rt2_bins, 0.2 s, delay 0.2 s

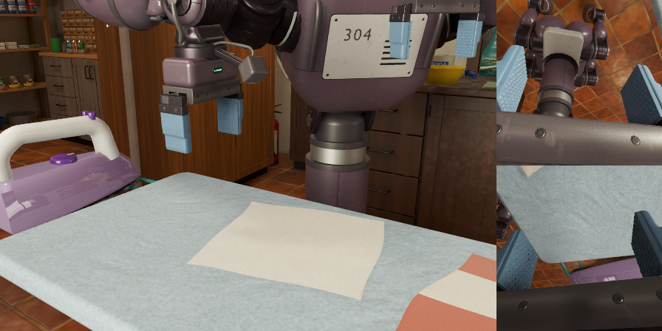R 481 -364 1000, -3 2 -100, 69 -72 -4, 94. L 458 -25 1104, 0 0 -100, 0 -100 0, 94. Camera 1089 -403 1145, -94 15 -30, 16 99 -1

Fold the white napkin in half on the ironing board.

0 131 138 128 126 125 141 0 128 128 128 128 128 128 0
